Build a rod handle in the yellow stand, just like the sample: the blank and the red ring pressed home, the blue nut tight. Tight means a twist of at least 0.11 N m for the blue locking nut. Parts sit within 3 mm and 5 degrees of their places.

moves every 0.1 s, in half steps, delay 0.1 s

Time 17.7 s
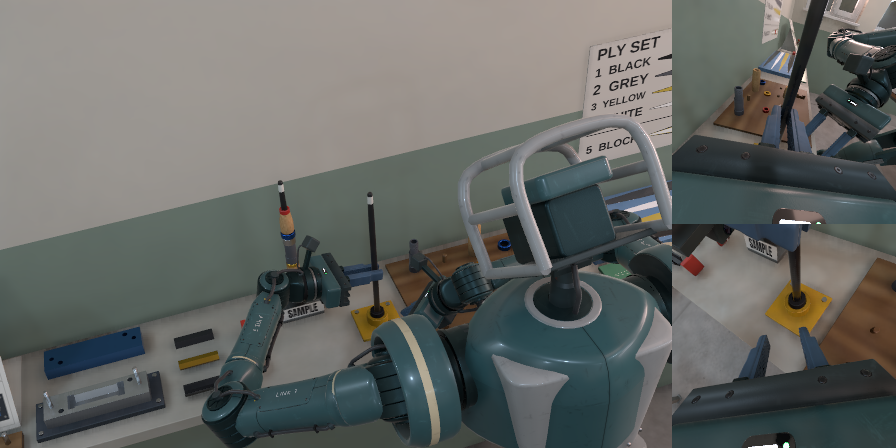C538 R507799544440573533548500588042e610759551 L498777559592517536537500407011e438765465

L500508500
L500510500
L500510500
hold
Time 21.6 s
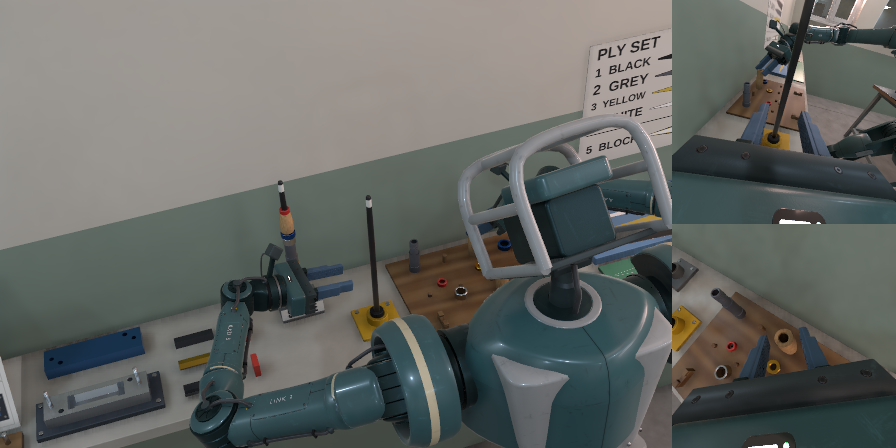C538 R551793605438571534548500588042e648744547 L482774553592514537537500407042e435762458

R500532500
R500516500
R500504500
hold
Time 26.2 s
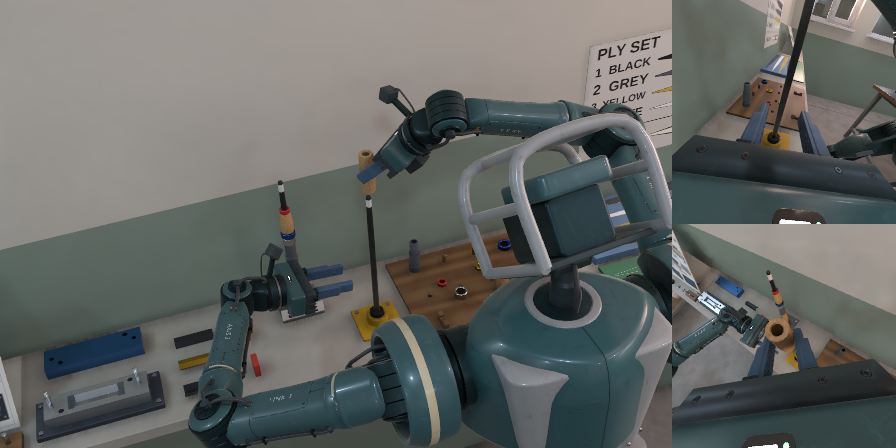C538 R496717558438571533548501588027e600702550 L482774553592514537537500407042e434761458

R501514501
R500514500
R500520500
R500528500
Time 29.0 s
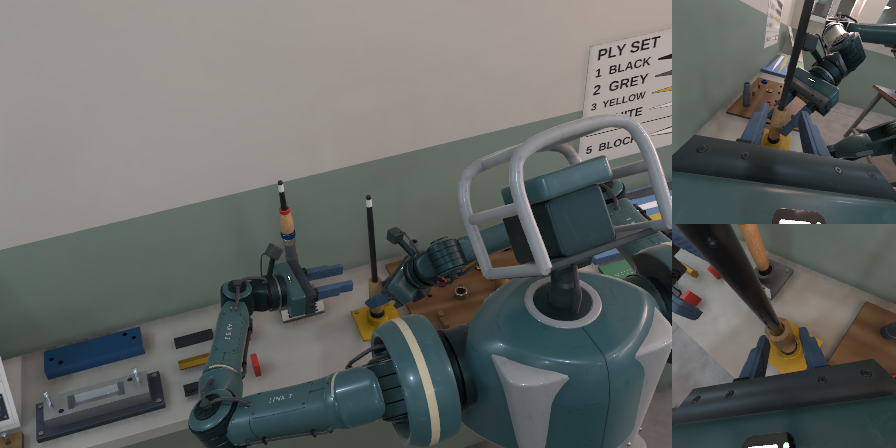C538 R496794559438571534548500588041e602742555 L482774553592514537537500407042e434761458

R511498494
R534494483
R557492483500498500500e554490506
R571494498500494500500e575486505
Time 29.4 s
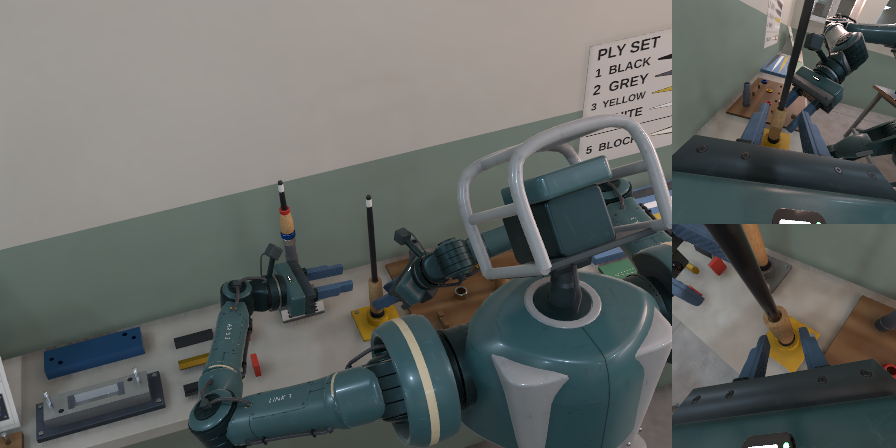C538 R499793557438571534548500588042e605742555 L482774553592514537537500407042e434761458

R578498522500492500503e588484501
R577502544500490500500e591480495
R576504557500488500500e586472491
R574506561500486500495
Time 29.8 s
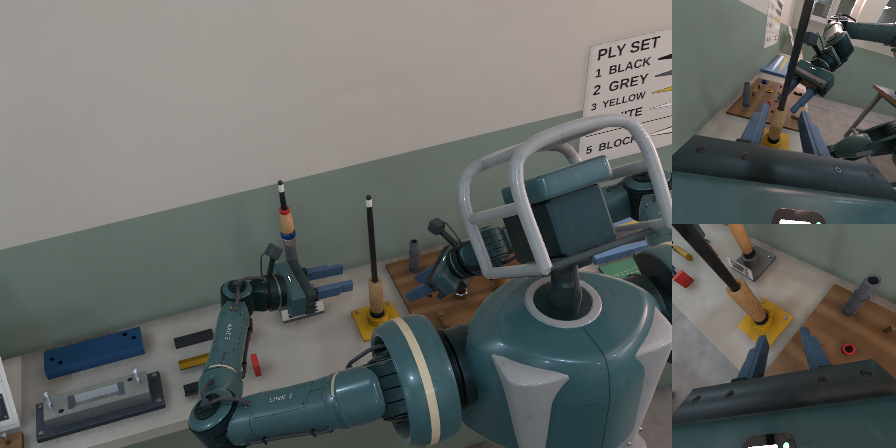C538 R517793563436571530542500591045e623739556 L482774553592514537537500407042e434761458

R574504561500486500500
R573504560500488500500
R574504561499488499500
R574504561499488499500
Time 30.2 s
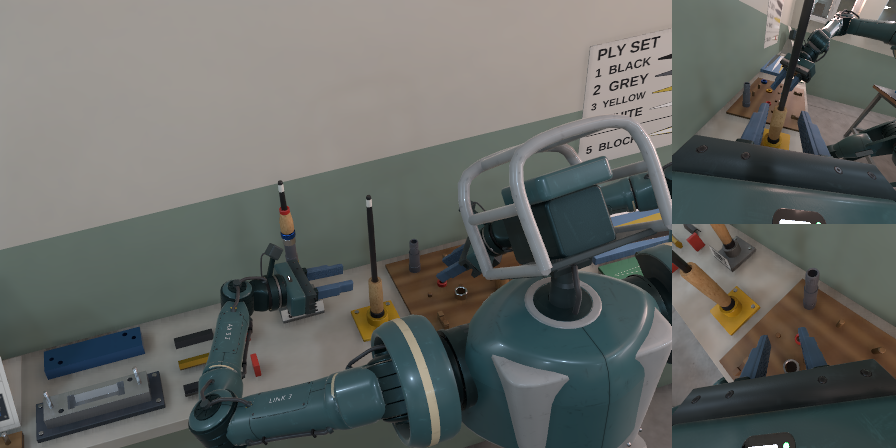C538 R534794577433571523533500594040e639733553 L482774553592514537537500407042e434761458

R573504560500488500500
R569506556500488500500
R555514544501490499500
R535524527
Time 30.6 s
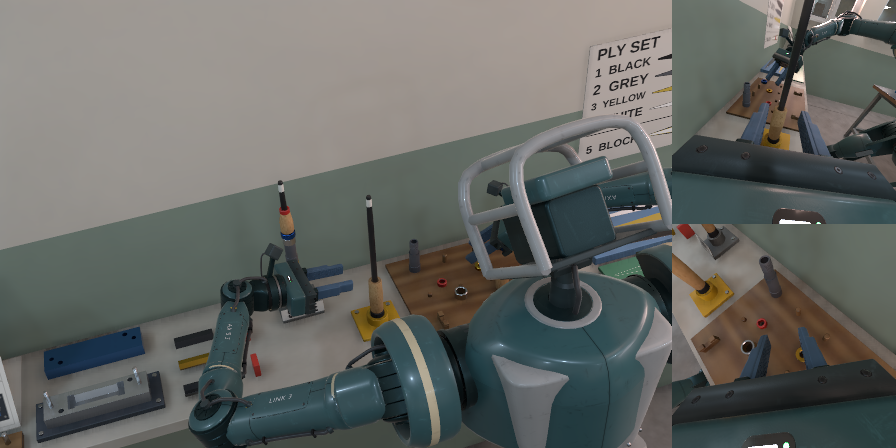C538 R549795590431571518525500597040e649731549 L482774553592514537537500407042e434761458

R520522514500498500500
R506510506
R501504501
hold
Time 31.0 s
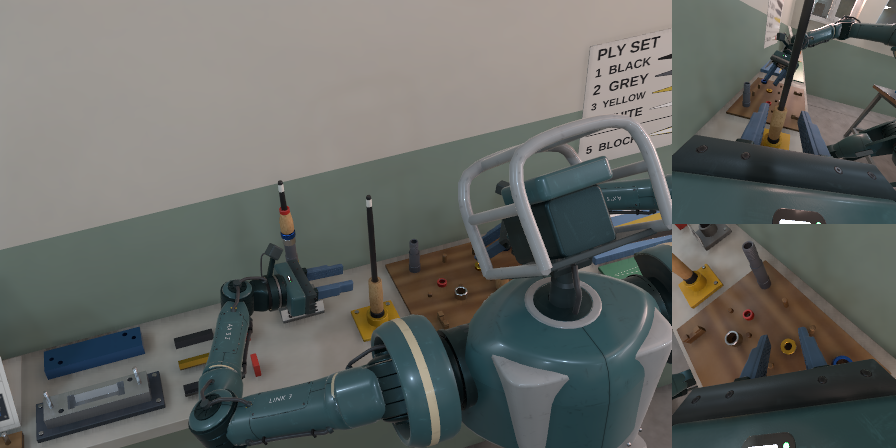C538 R553798593431571517523500597040e651735547 L482774553592514537537500407042e434761458

hold
R497520500
R497540500
R499542501
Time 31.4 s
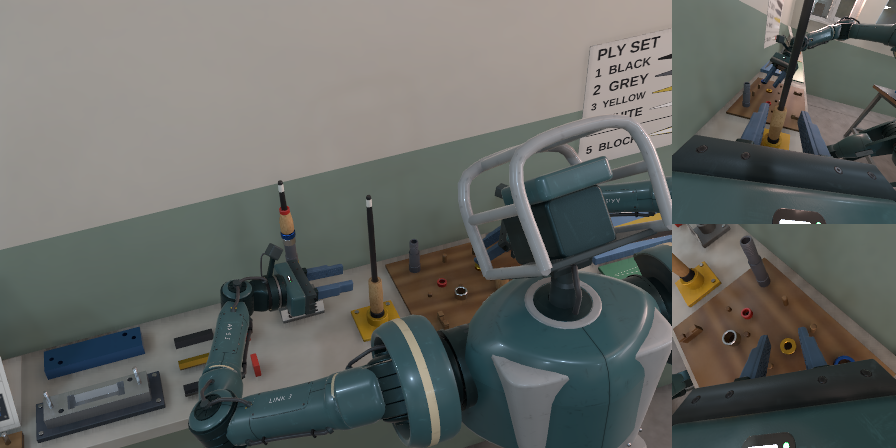C538 R552801593431571516523500597040e650736547 L482774553592514537537500407042e434761458

R501530501
R500516500
R500506500
hold
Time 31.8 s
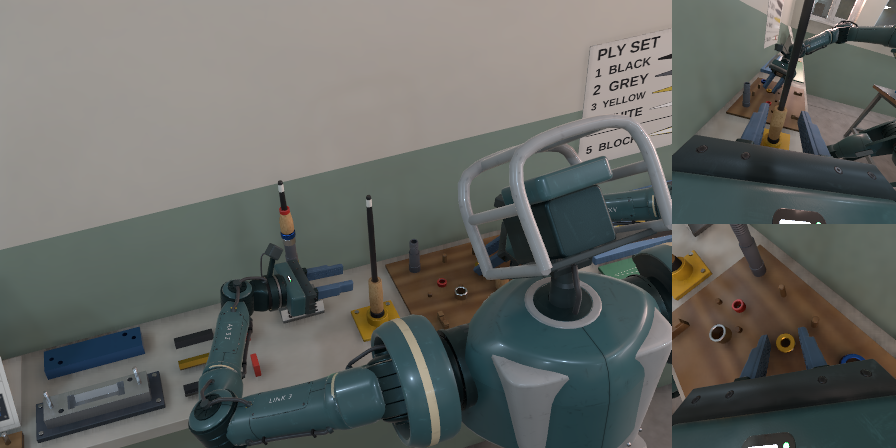C538 R552807593431571517523500597040e649740548 L482774553592514537537500407042e434761458

R500500500500500500480
hold
hold
hold
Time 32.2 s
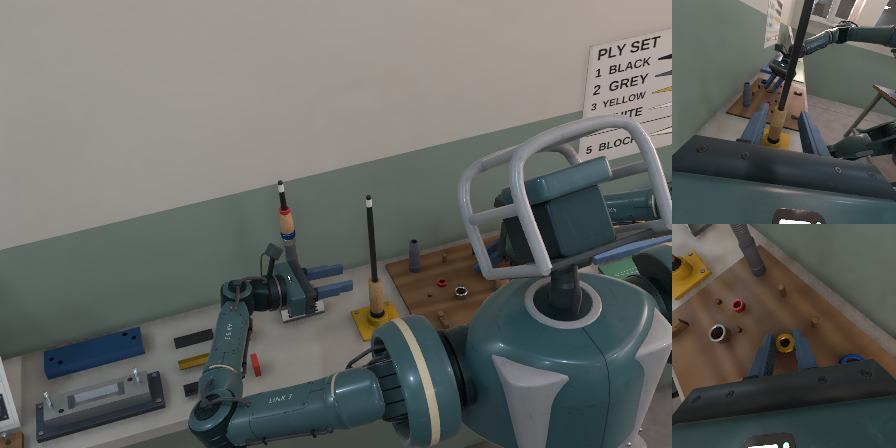C538 R552807593431571517523500597026e649740548 L482774553592514537537500407042e434761458

hold
R500500500500500500493
R500500500500500500504
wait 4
R499474499
R497446497e504466501
R486424491500502500500e503446503
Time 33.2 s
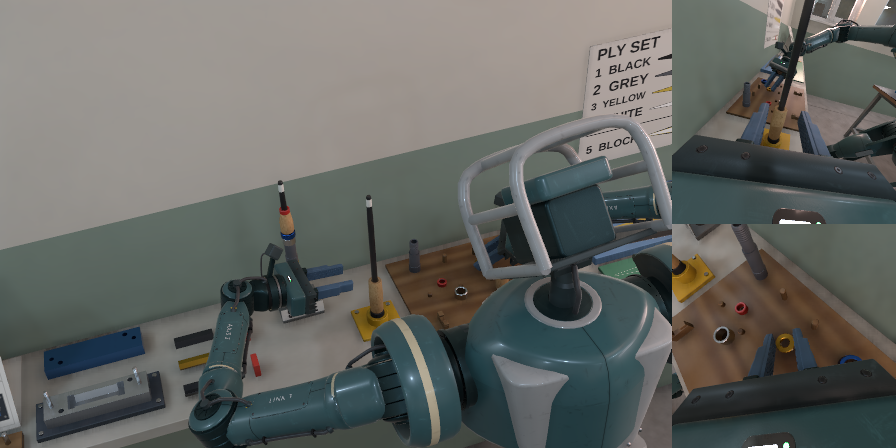C538 R552805593431571517523500597026e649739548 L482774553592514537537500407042e434761458

R473416484500504500500e497446506
R465408481500504500500e494446503
R463406480500504500500
R459408476499506499500
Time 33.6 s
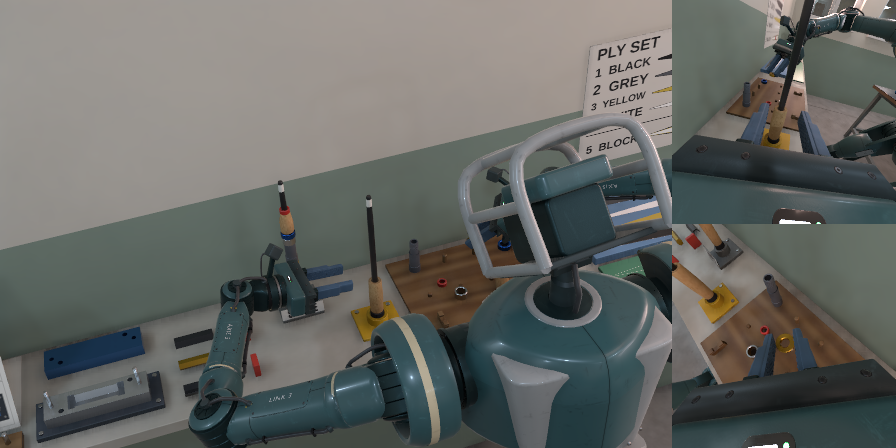C538 R546784590431570519526500597026e649727548 L482774553592514537537500407042e434761458

R454410473500506500500
R446416471500506500500
R441420468500508500500e458440505
R438424466500508500500
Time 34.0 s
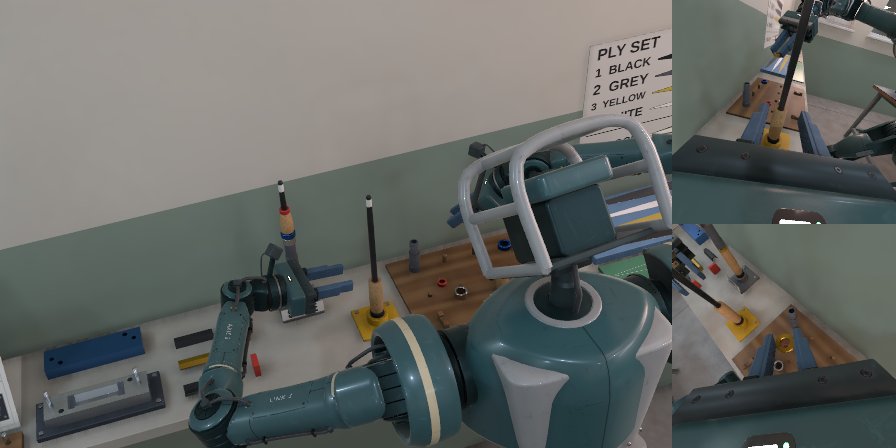C538 R537767584432571521530500595026e644716549 L482774553592514537537500407042e434761458

R438426463500508500500
R437426464500508500500
R437426464500510500500
R438426466500510500500
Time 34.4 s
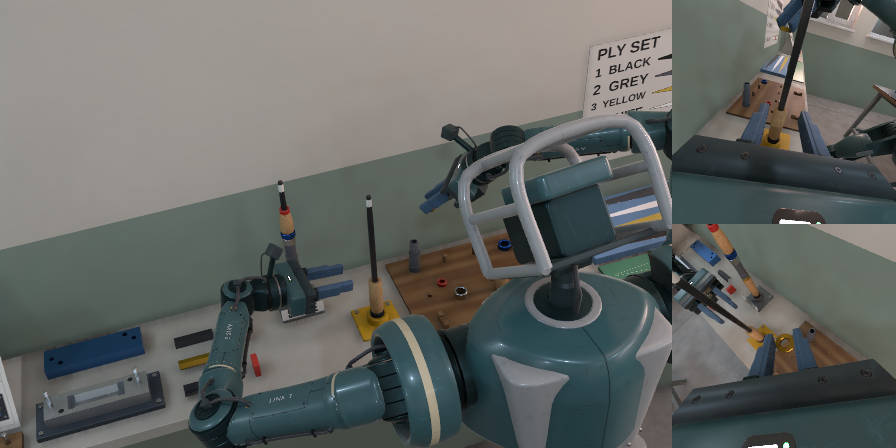C538 R522748575434571526537500593026e633703549 L482774553592514537537500407042e434761458

R437426464500508500500e438446485
R437428464501508501500
R435430463501510501500
R435434463500508500500
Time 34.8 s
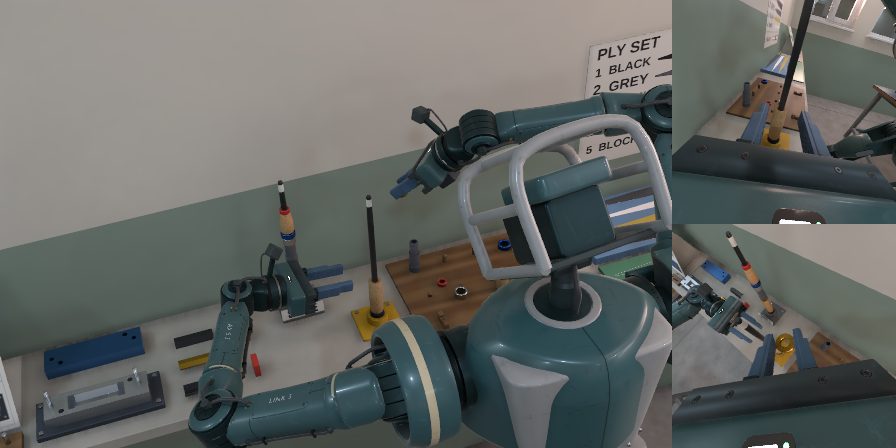C538 R508732567436570531543500590026e619692546 L482774553592514537537500407042e434761458

R438448466500508500500
R451480473
R465510481
R483516491
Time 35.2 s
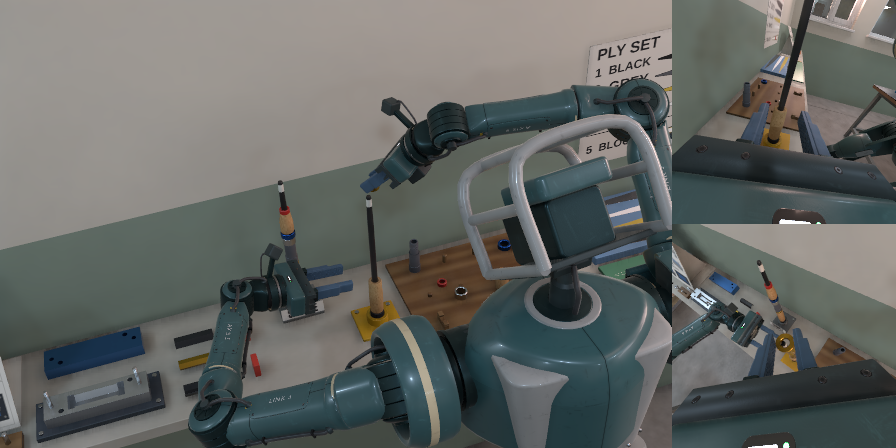C538 R496724559438571534547500588026e606685542 L482774553592514537537500407042e434761458

R494508497
hold
hold
R500504500
R499508501
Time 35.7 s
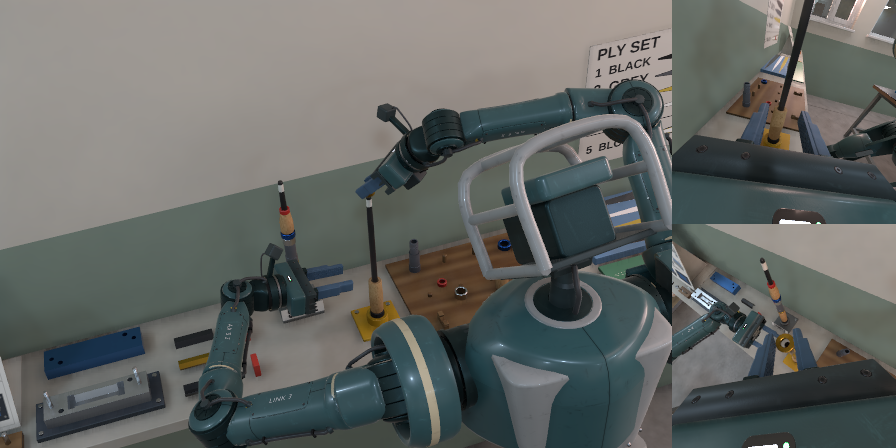C538 R494726559438571534547500588026e604686542 L482774553592514537537500407042e434761458

R499514501
R500520500
R501528499
R501538501
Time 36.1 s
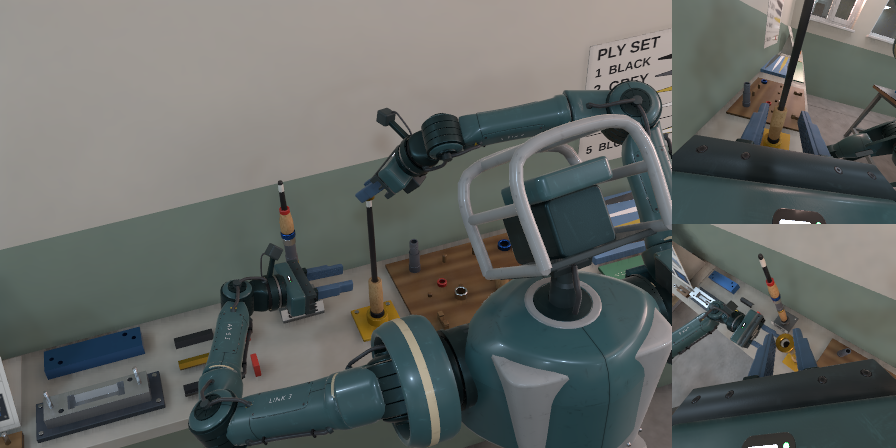C538 R494729559438571533547500588026e603686542 L482774553592514537537500407042e434761458

R501558501e494508506
R500576500
R499584499
R500586500
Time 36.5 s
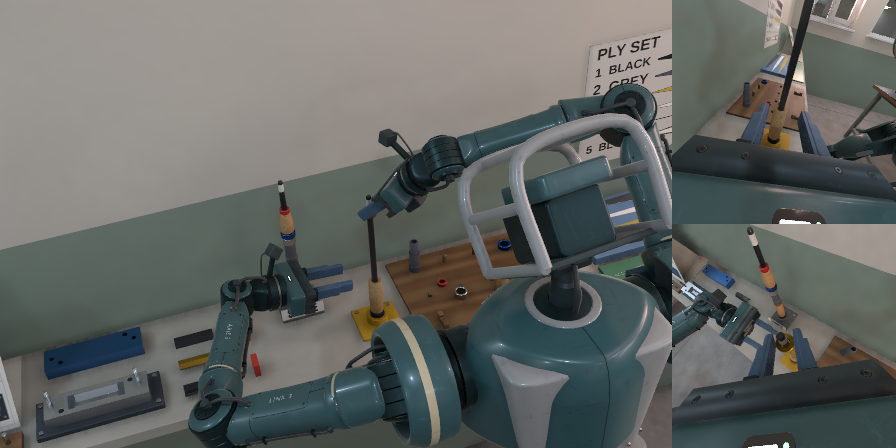C538 R494741559438571534547500588026e602689544 L482774553592514537537500407042e434761458

R501586499
R501584499
R500584500e481538515
R501582501e483540514
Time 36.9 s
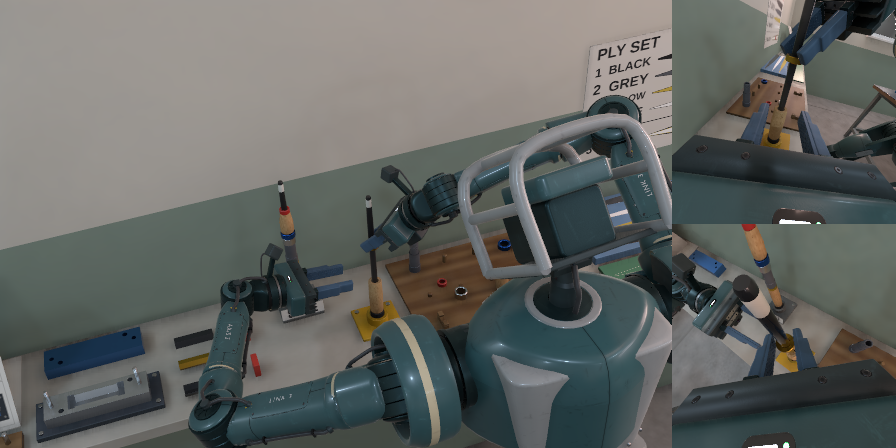C538 R494758559438571534547500588026e599697547 L482774553592514537537500407042e434761458

R501572499e486542514
R501558499
R500540500
R500526500
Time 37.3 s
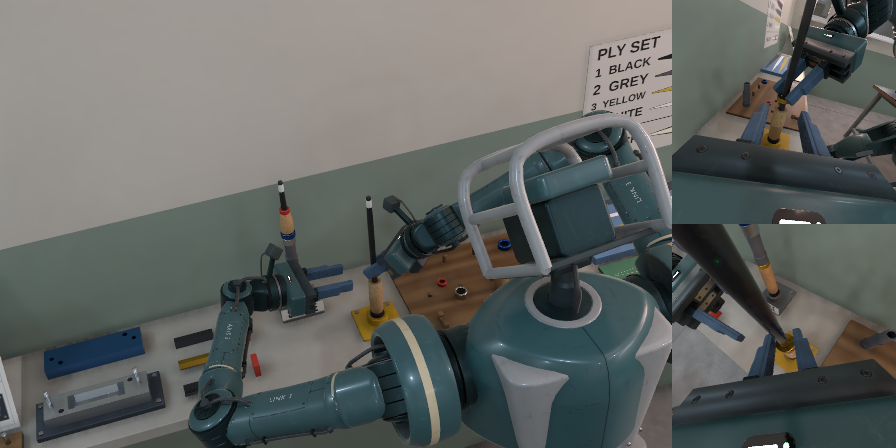C538 R495776559438571534547500588026e596706550 L482774553592514537537500407042e434761458

R500516500
R500510500
hold
hold
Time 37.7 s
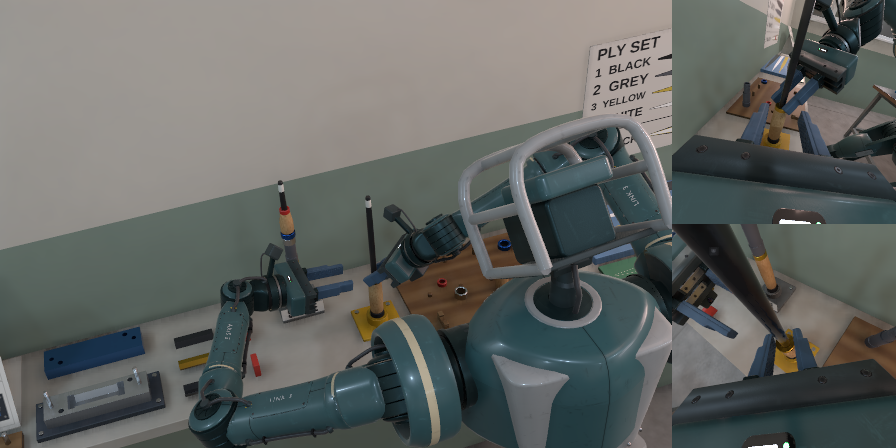C538 R495780559438570534547500588026e595709551 L482774553592514537537500407042e434761458

R501506501499500499515
hold
hold
hold
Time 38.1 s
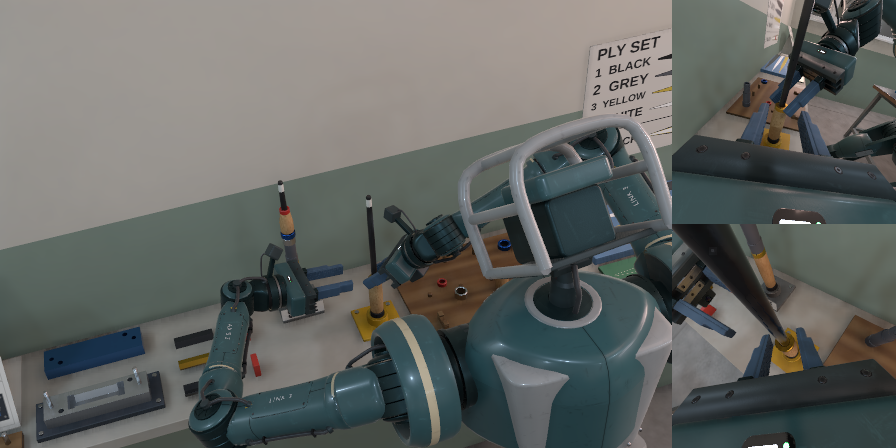C538 R495781559438571533548500588039e595709551 L482774553592514537537500407042e434761458

hold
R500498500
R511496492
R536494479
R552486491e548482503
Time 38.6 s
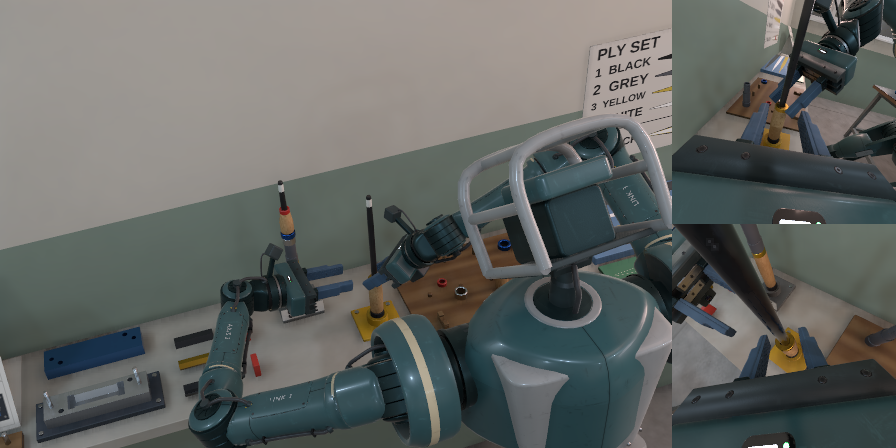C538 R496780559438571533547500588041e596709552 L482774553592514537537500407042e434761458

R558476519e558472499
R552476553e558472496
R540486581e547480496
R533496596e531488497
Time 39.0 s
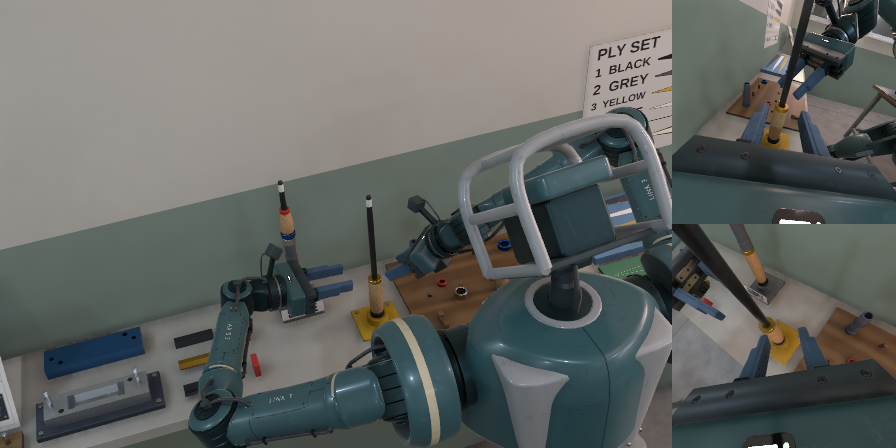C538 R506777560438571534548500588041e608704552 L482774553592514537537500407042e434761458

R533500602
R532512595e523518506
R529532586e517544514
R522544568e515554516
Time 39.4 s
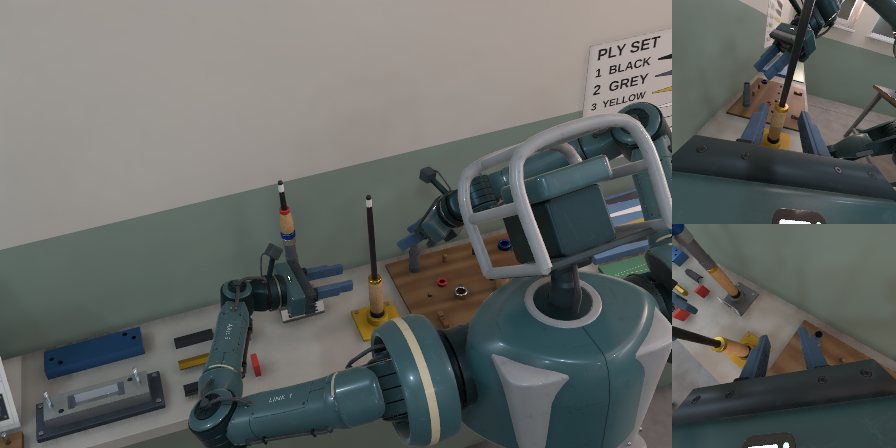C538 R513776581438571534547500588041e614704552 L482774553592514537537500407042e434761458

R515542544e510550513
R508528523
R504512510
hold
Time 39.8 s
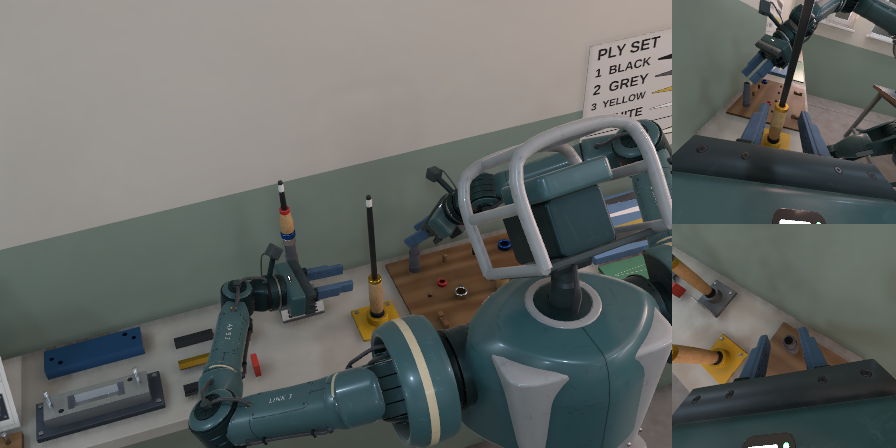C538 R517785595438571533547500588041e616714555 L482774553592514537537500407042e434761458

hold
R500518500
R499536501
R499546501
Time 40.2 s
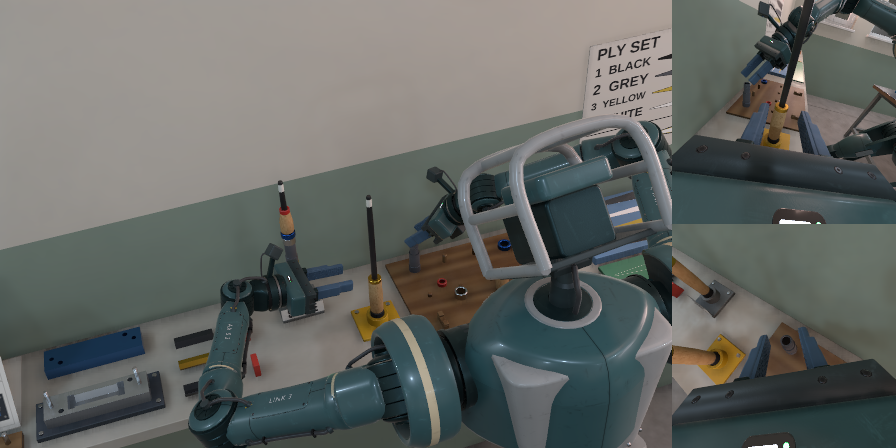C538 R518785595438571534548500588041e616715555 L482774553592514537537500407042e434761458

R499544501
R499546499
R500542500
R500534500
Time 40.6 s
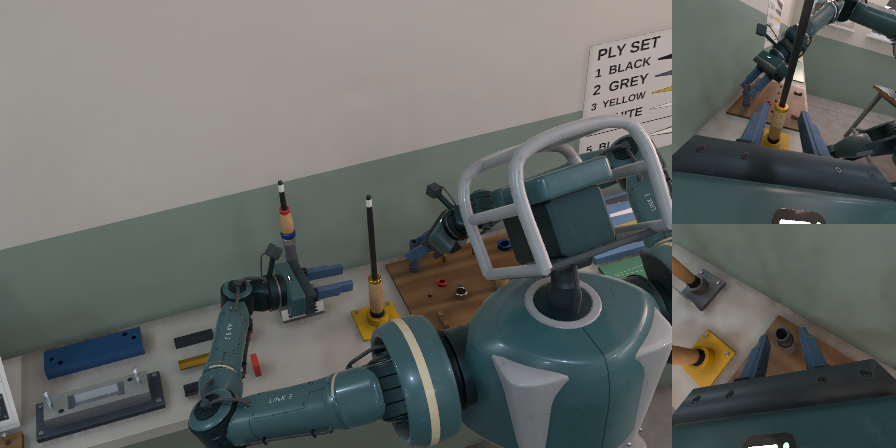C538 R517797595438571534547500588041e614722556 L482774553592514537537500407042e434761458

R500524500e493514501
R500512500
R500504500
hold
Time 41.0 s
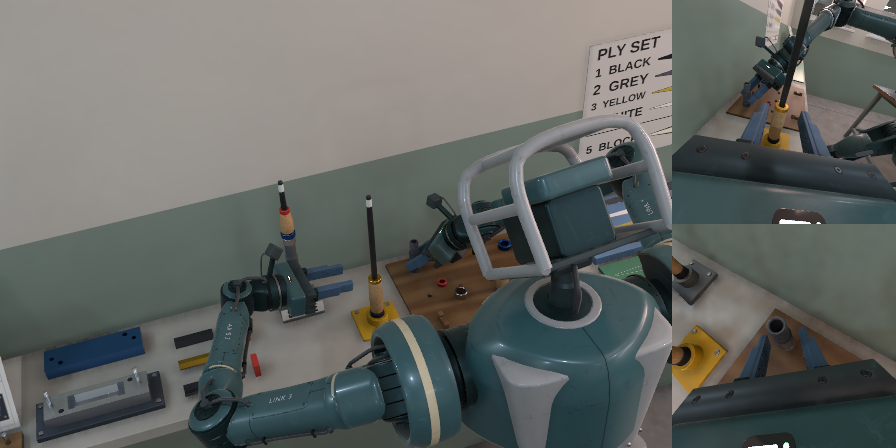C538 R517802595438571534548500588041e613726557 L482774553592514537537500407042e434761458

hold
R500500500500500500476
hold
hold
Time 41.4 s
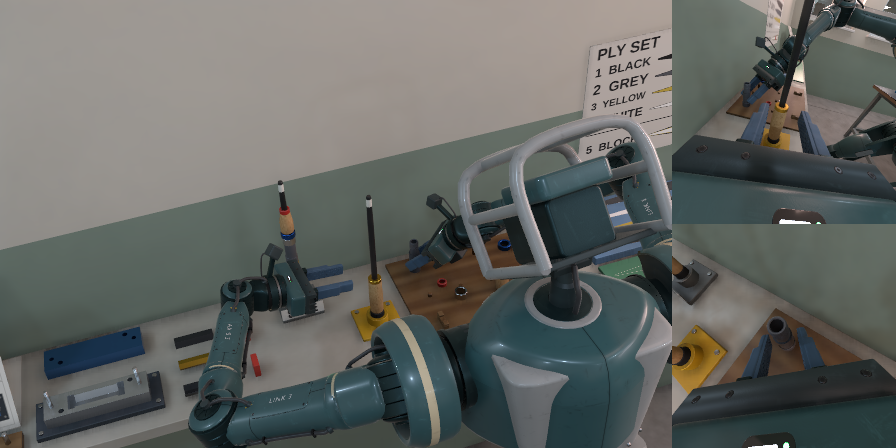C538 R517802595438571534548500588032e613726557 L482774553592514537537500407042e434761458

hold
hold
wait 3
R500476500
R500450500
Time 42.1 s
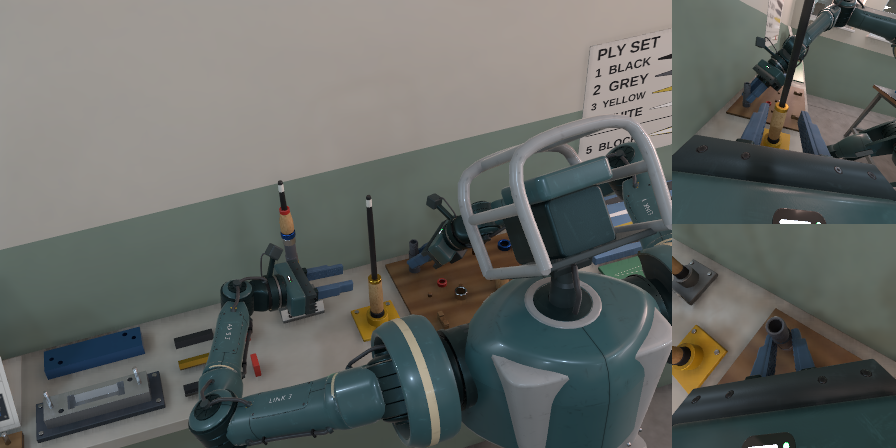C538 R517802595438571534548500588022e613726557 L482774553592514537537500407042e434761458

R500432492
R500426477e514446492
R502418465e517442489
R502414453e521438485
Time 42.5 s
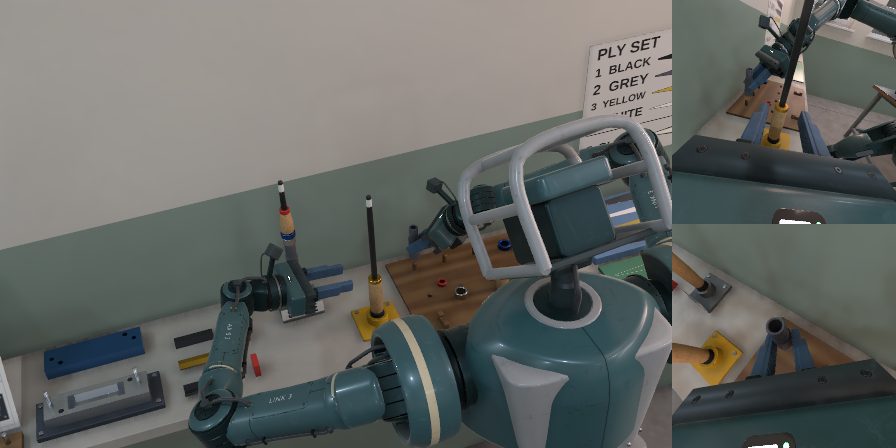C538 R517789593438571534548500588022e616717555 L482774553592514537537500407042e434761458

R502414448
R502414448
R499416448
R499414448e514444475
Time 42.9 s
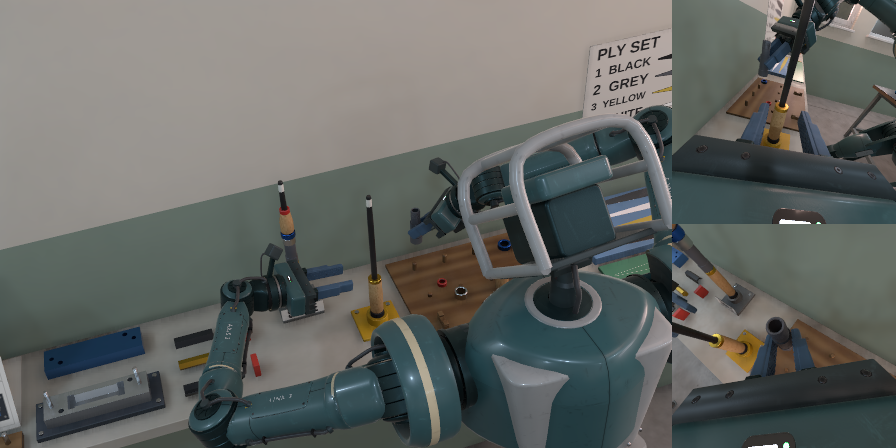C538 R518770582438571534548500588022e621704552 L482774553592514537537500407042e434761458

R492414446e504444473
R485418445e497450475
R478422446
R471422445
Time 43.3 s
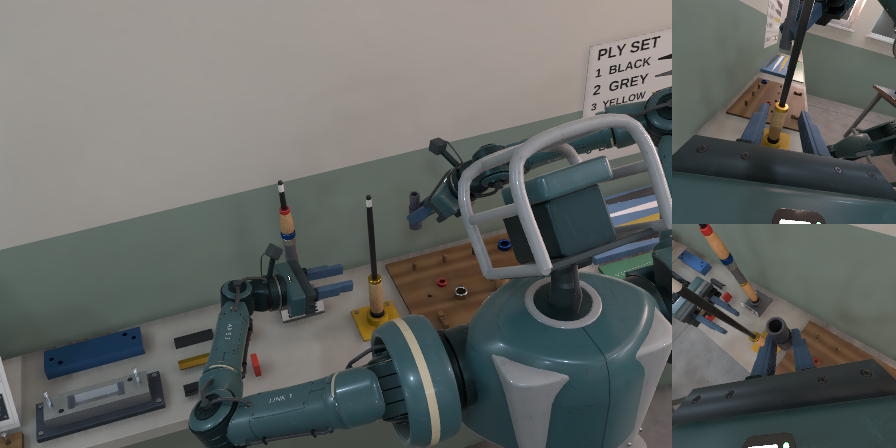C538 R517751570438571534548500588022e623693546 L482774553592514537537500407042e434761458

R467422443
R464424446
R459424461
R452422480
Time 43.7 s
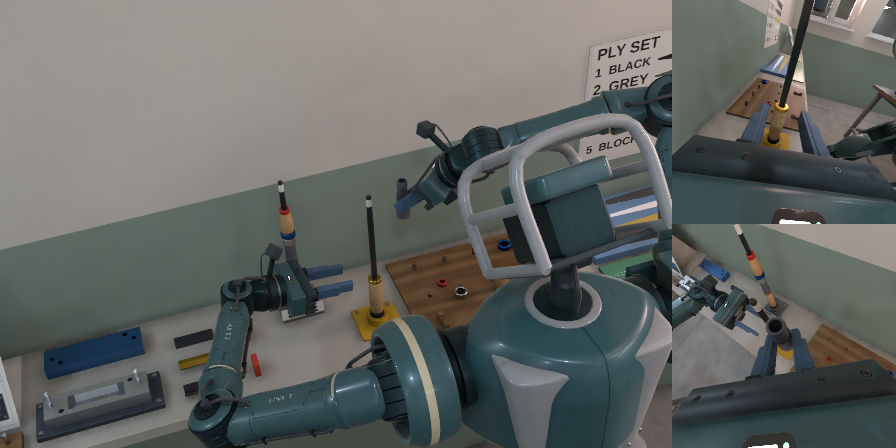C538 R510734558438571533547500588022e618684541 L482774553592514537537500407042e434761458

R448432512
R447450538
R457484525e458500497
R472514500e472496494
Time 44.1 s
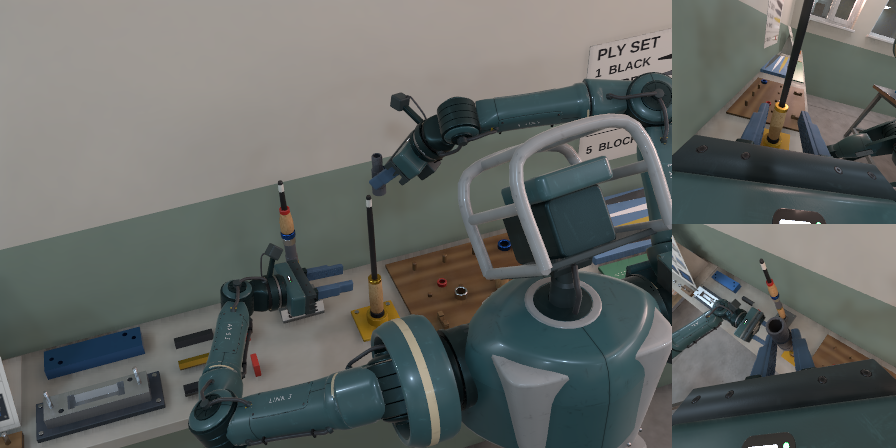C538 R499720559438571533547500588022e608682539 L482774553592514537537500407042e434761458

R487516490e486498497
Re497500500
hold
hold
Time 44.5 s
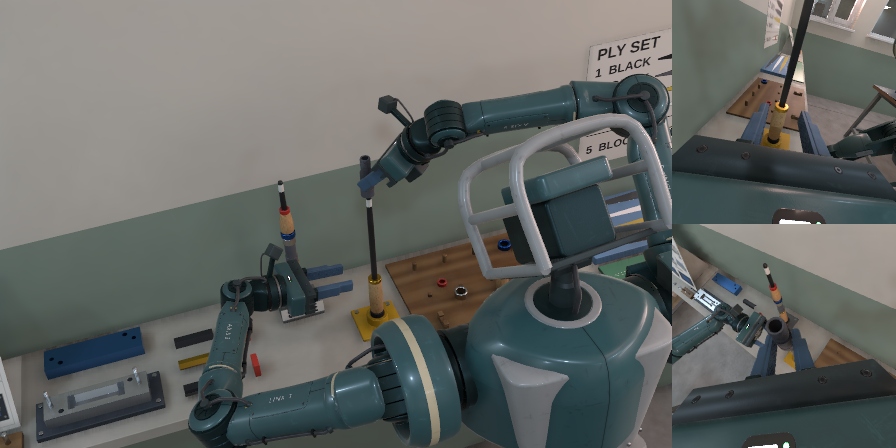C538 R495722558438571533547500588022e604681538 L482774553592514537537500407042e434761458

R500502503
R500506503
R500512503
R501518501
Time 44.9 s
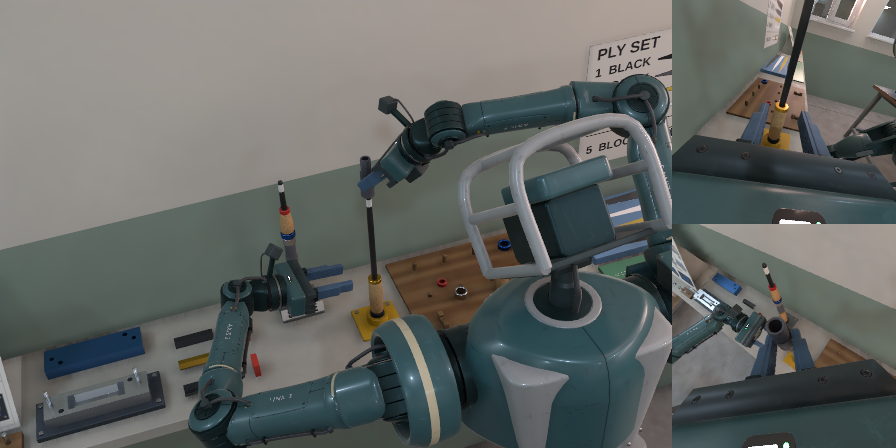C538 R495722558438571533547500588022e604682539 L482774553592514537537500407042e434761458

R500528500
R500540500
R500568500
R501594501
